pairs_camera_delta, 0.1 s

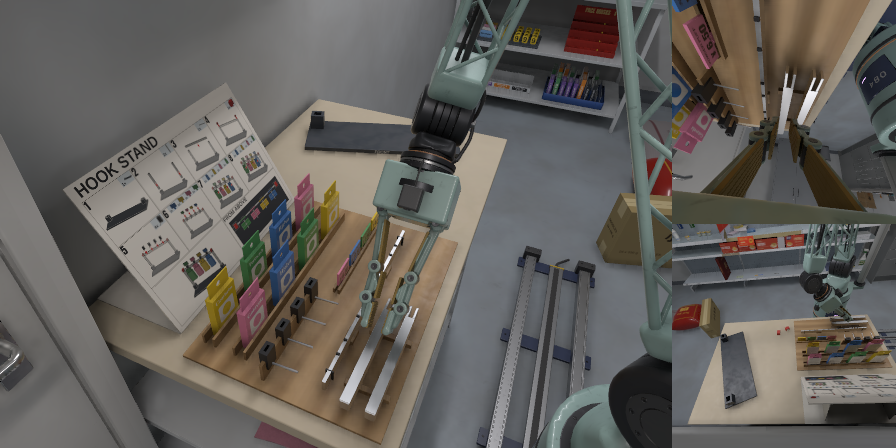R 71 146 753, -30 95 -4, 91 28 -31, 22. Base. Camera 1529, 1 -76 -64

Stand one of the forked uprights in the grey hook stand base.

position x=-2 y=+5 z=+4 | base forward=+0 left=+0 turn_left=+0.0
